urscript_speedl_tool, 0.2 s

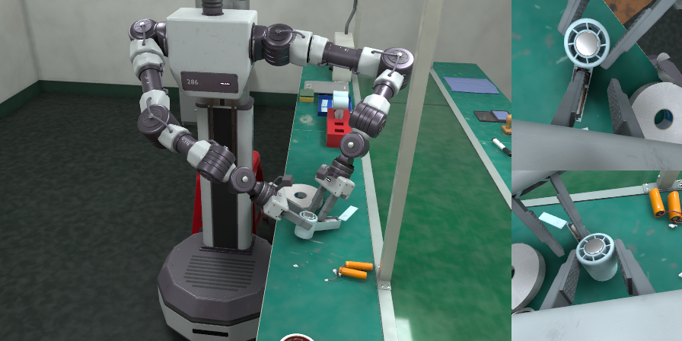R 150 761 1099, 83 56 0, 5 -6 -100, 51. L 174 772 1138, -44 87 -23, -46 1 89, 36. Camera 1562, 0 48 88, 100 -1 0

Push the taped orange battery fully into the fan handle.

speedl(in_tool([0.000, 0.000, 0.000, 0.00, 0.00, 0.00]), a=5) # right
rq_move(177) # right
speedl(in_tool([0.001, -0.002, -0.004, 0.00, 0.00, 0.00]), a=5) # left
rq_move(164) # left
